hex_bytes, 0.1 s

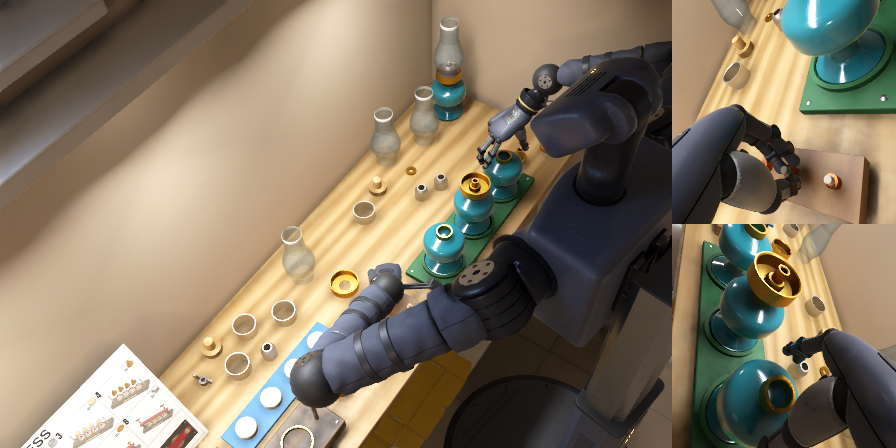R 280 1334 1193, 0 100 1, -93 1 -36, 96, tips 15 -12 123, 24 105 124, 6 105 126, -10 41 58, -22 41 53. L -20 1428 857, 0 100 0, 2 0 -100, 6, tips 15 -35 124, 24 -56 125, 6 -57 125, -10 -40 63, -22 -39 57. Base. Camera 1479, -9 79 60, 99 11 0

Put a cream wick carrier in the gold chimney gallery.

7CD79177D8038008D800080080080080080080080D80F8018017FA81B7FF7FE80F8107F174B7FF7FF81CFFF8008008008008008008008008008007FA7F4800800800800800800
